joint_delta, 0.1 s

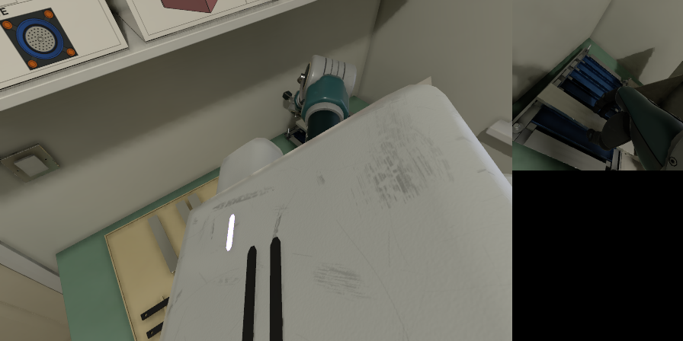R joints 45 104 -122 58 -78 39 -74, -46 -812 915, 0 0 -100, -81 -59 0, 29, tips 15 25 124, 23 69 125, 6 69 125, -10 42 56, -22 42 51. Torso joints 793. Base. Camera 107 1 1649, 8 -65 -76, -100 -4 -7

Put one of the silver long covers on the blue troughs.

R509469456474538479492485t501516496i499492498m500491497r500500500l500500500 B500500500
